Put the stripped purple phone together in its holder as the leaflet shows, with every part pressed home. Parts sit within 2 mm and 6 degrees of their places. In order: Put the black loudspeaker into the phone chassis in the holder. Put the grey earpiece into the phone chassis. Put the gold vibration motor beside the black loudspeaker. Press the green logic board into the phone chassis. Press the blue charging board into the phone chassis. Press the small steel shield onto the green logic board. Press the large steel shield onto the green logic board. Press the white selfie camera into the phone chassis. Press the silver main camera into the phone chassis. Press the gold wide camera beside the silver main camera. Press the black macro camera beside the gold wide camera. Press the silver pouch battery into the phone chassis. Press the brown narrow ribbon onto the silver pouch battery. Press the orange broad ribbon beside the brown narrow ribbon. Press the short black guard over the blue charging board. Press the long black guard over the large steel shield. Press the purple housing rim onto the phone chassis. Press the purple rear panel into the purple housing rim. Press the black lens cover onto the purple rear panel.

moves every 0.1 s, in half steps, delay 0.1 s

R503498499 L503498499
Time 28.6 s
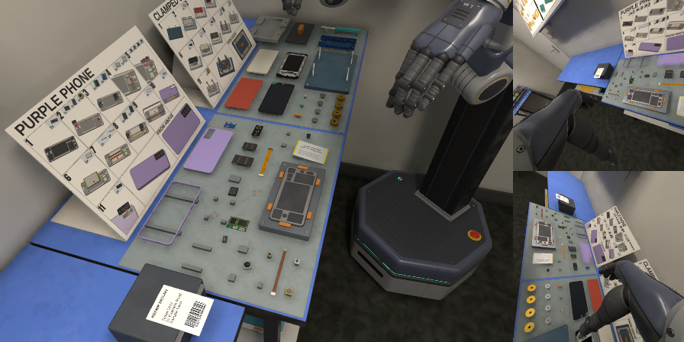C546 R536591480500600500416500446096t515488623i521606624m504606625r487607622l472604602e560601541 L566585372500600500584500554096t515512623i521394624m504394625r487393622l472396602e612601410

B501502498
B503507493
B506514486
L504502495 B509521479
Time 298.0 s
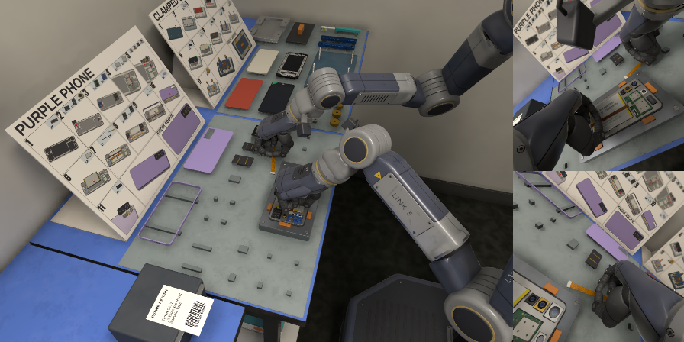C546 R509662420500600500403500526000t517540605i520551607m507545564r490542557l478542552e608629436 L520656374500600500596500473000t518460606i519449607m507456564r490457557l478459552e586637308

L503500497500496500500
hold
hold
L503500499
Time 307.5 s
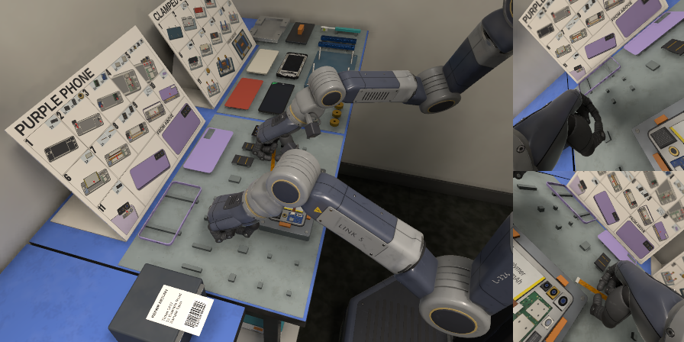C546 R510663417500600499400500510000t518536607i519556608m507543575r490540566l479540559e609628438 L489653354500600500595500469000t518460606i519449607m507456564r490457557l478459552e575635312

Ri500498499m500500499
Rt500502498i500497498m500500497r500500497l500500498
hold
Rt501503499i501496499m500500497r500500497l501500497
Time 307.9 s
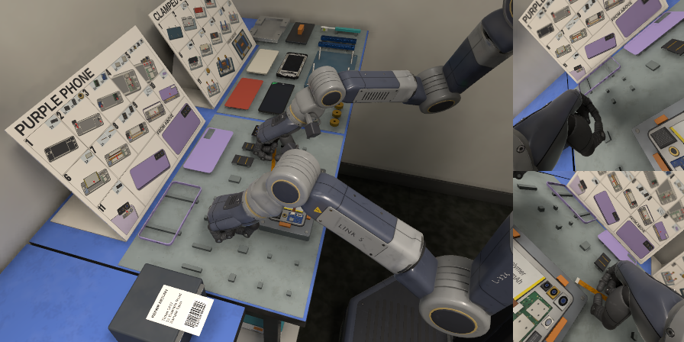C546 R510663417500600499400501510000t517536606i519555607m507544573r490540564l478540558e609628438 L489653354500600500595500469000t518460606i519449607m507456564r490457557l478459552e575635312

Rm500500497r500500497
Rm500500497l501501498
Rt500503499m500500497r500500497l500500498
R503502499i500497498m500500497l500500498
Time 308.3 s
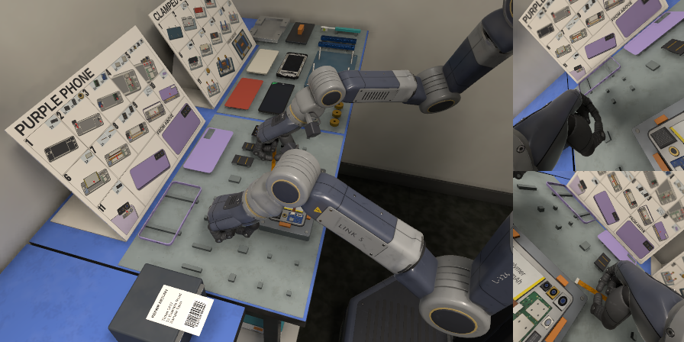C546 R510663417500600499400501510000t518536606i519554608m507544569r490540561l479540555e609628438 L489653354500600500595500469000t518460606i519449607m507456564r490457557l478459552e575635312

Rm500500497r500501498l500500498
R503500499
R503496499m500501498r500501498l500501499
R503494499
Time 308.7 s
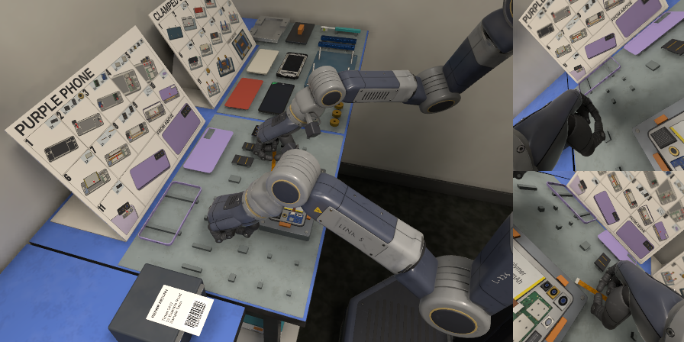C546 R510663417501600499400501510000t517536606i519554607m507544566r490541559l479540553e609628438 L489653354500600500595500469000t518460606i519449607m507456564r490457557l478459552e575635312

R502492501
R502490501
R501490498i501496499r500501499
R501492498
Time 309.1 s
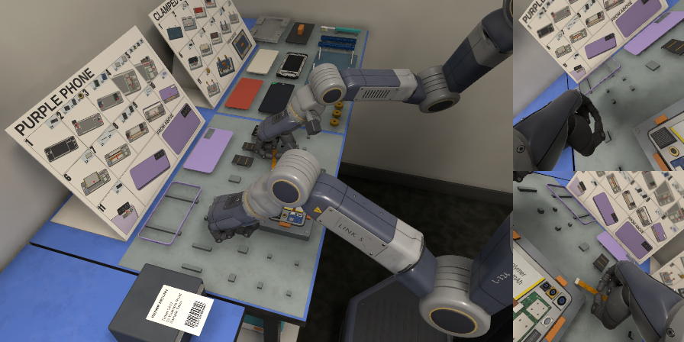C546 R510661417501600499400501510000t517536606i519554607m507545565r490541558l478541553e609628439 L489653354500600500595500469000t518460606i519449607m507456564r490457557l478459552e575635312

R501492498
hold
Rt500504498i500497498
hold
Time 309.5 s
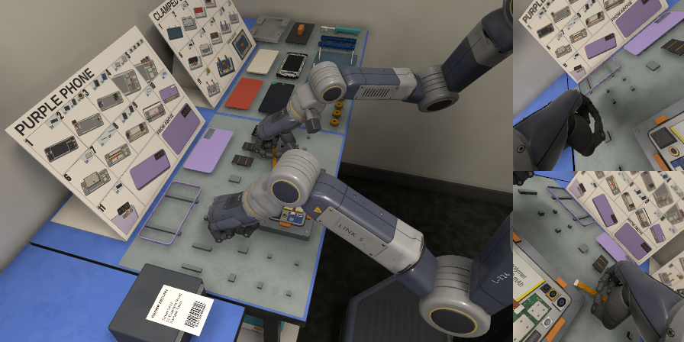C546 R510660416501600499400501510000t517536606i520553608m507545565r490542557l478541553e608627439 L489653354500600500595500469000t518460606i519449607m507456564r490457557l478459552e575635312

hold
R500484500t500502500
R498470499500502500500r500500501
R503500499500500500500i500499500m500500501
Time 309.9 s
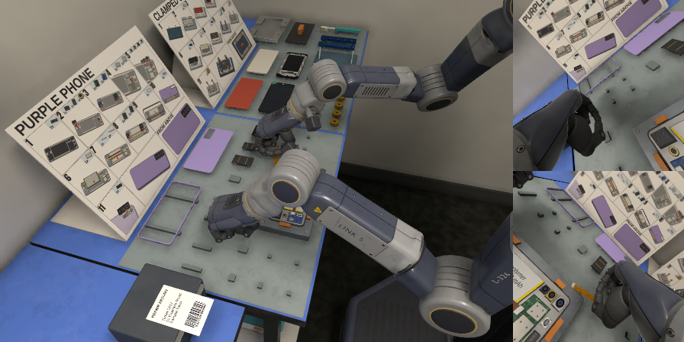C546 R510658417501600499400501510000t517539605i519551607m507545565r490542557l478541553e608627439 L489653354500600500595500469000t518460606i519449607m507456564r490457557l478459552e575635312

Ri500498500r500500501l500500501
Rr500500501
Rm500500501
Rt501502500
hold
R503500499501500503500i500499499m499500502r500500501l501499501
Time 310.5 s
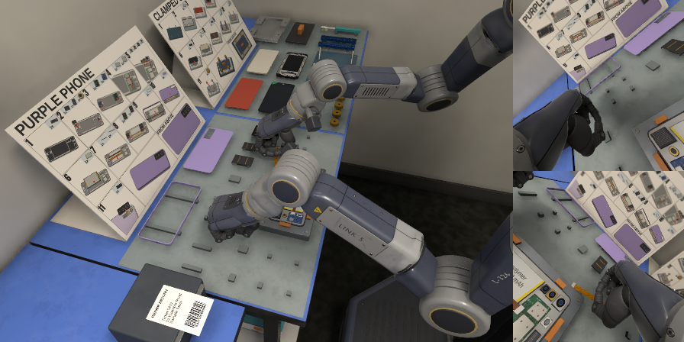C546 R510659416501600499400501510000t517539606i519551607m507544566r490542559l478541554e608627439 L489653354500600500595500469000t518460606i519449607m507456564r490457557l478459552e575635312

R504500500502502507500t500501500i500501500m499498504r500500503l501498503
R509500499501502509500t500495500i499509500m500500503r500500504l500499502
R509502499503502510500t500499500i499505500m500500502r500500504l500500502
R509502499503502510500t500493500i499509500m500500502r500500502l500500502
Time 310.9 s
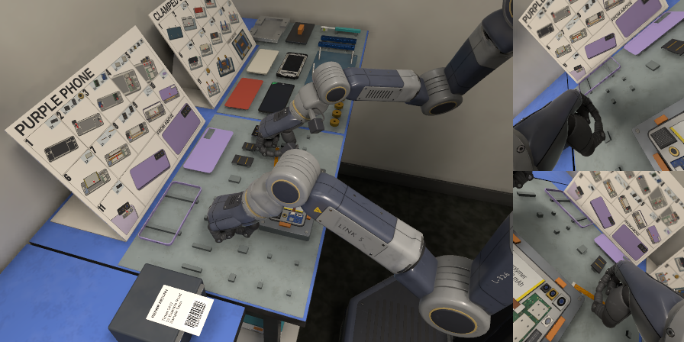C546 R510659417496600500401496510000t517539606i519553608m506543569r490542561l479539556e611629437 L489653354500600500595500469000t518460606i519449607m507456564r490457557l478459552e575635312

R507502498501500509500m500500502r500500502
R505504498500500506500m500500502l500500502
R504504500m500500502l500500502
R503506499m500500502r500499501
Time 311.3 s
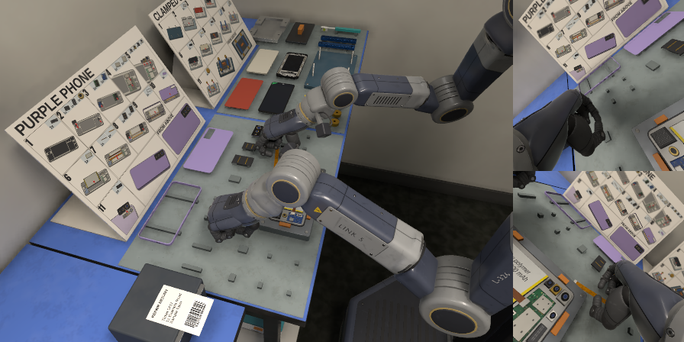C546 R511660416490600501401490511006t517532606i518562608m506544571r490542564l478539558e616631433 L489653354500600500595500469000t518460606i519449607m507456564r490457557l478459552e575635312

R503512499m500500502
R503510499r500499501
hold
hold
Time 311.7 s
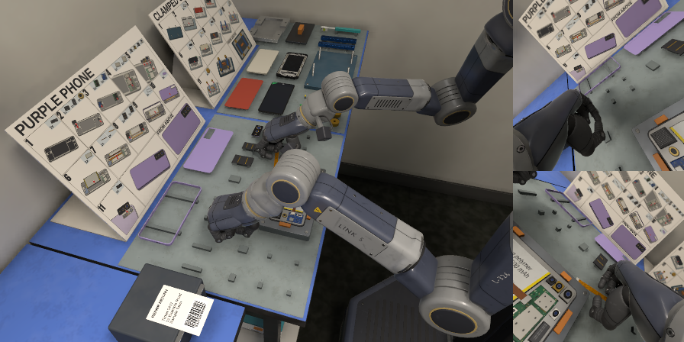C546 R512662416490600501401490511006t517532606i518562608m506543574r490541565l478539559e617632432 L489653354500600500595500469000t518460606i519449607m507456564r490457557l478459552e575635312

hold
R501500498
R501502498
hold
R502502501
hold
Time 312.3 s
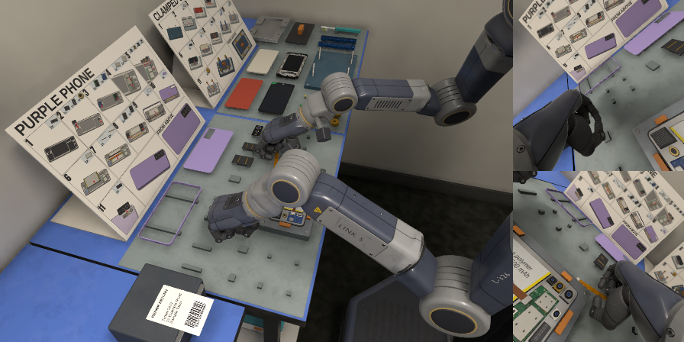C546 R511663416490600501401490511006t517532606i518562608m506543574r490540566l478539559e617632432 L489653354500600500595500469000t518460606i519449607m507456564r490457557l478459552e575635312

R503502499
Rt500500501
hold
R500502500
hold
Rt500499501
hold
Rt500499502
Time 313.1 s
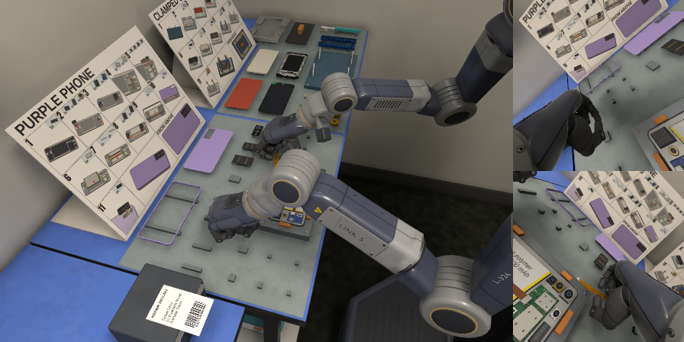C546 R511663416490600501401490511006t517532606i518562608m506543574r490540566l478539559e617632432 L489653354500600500595500469000t518460606i519449607m507456564r490457557l478459552e575635312

hold
Rt500499502
R501504498501500496500
R500504500500500494500
R502502501
Rt500504500i500495500
